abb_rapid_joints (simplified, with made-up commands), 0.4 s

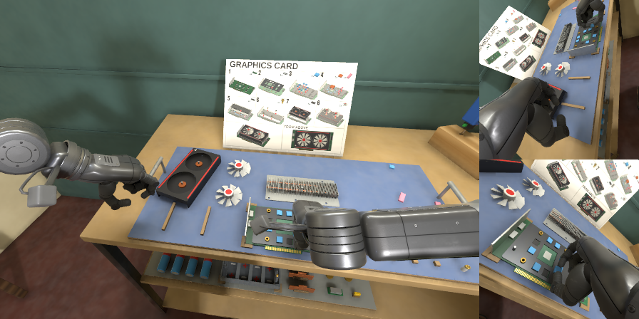R joints 94 33 -100 130 43 -89 101, 417 -72 40, 1 0 -100, 100 -1 1, 3, tips 18 34 107, 18 58 108, 7 45 63, -10 43 56, -22 42 51. L joints 69 84 -55 123 99 -60 -14, 406 288 122, 0 0 -100, -64 77 0, 10, tips 17 -29 107, 18 -65 108, 7 -43 74, -10 -40 66, -22 -39 60. Torso joints 204. Base. Camera 146 14 515, 73 12 -68, 14 -99 -2
T_ROB_R: MoveAbsJ [93.9,33.3,-100.0,130.2,42.9,-89.2,100.9], v10, fine, tool0;
T_ROB_R: g_MoveTo 2.9;
T_ROB_R: Set_thumb [17.8,33.7,106.8];
T_ROB_R: Set_index [18.2,58.5,108.2];
T_ROB_R: Set_middle [6.5,44.7,62.5];
T_ROB_R: Set_ring [-9.9,42.8,55.9];
T_ROB_R: Set_little [-21.7,41.6,51.3];
T_ROB_L: MoveAbsJ [68.7,83.5,-55.4,122.6,98.7,-60.2,-13.5], v10, fine, tool0;
T_ROB_L: g_MoveTo 9.6;
T_ROB_L: Set_thumb [17.4,-29.2,106.6];
T_ROB_L: Set_index [17.5,-64.6,107.7];
T_ROB_L: Set_middle [6.6,-43.0,73.9];
T_ROB_L: Set_ring [-10.2,-40.4,65.8];
T_ROB_L: Set_little [-21.7,-38.7,59.8];
Set_torso [204.5];
Set_base [0.0,0.0,0.0];

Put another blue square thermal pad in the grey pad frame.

T_ROB_R: MoveAbsJ [91.8,30.4,-101.1,129.3,40.8,-90.1,103.0], v60, fine, tool0;
T_ROB_R: g_MoveTo 0.0;
T_ROB_R: Set_thumb [17.7,39.4,104.5];
T_ROB_R: Set_index [19.3,52.3,104.9];
T_ROB_R: Set_middle [6.5,44.7,62.4];
T_ROB_R: Set_ring [-10.1,42.2,56.3];
T_ROB_R: Set_little [-21.0,41.0,51.4];
T_ROB_L: MoveAbsJ [68.8,83.5,-55.4,122.7,98.7,-60.2,-13.4], v10, fine, tool0;
T_ROB_L: g_MoveTo 9.8;
T_ROB_L: Set_thumb [17.4,-28.9,106.7];
T_ROB_L: Set_index [17.3,-64.5,107.6];
T_ROB_L: Set_middle [6.6,-43.1,74.0];
T_ROB_L: Set_ring [-10.2,-40.4,65.1];
T_ROB_L: Set_little [-20.5,-38.7,59.2];
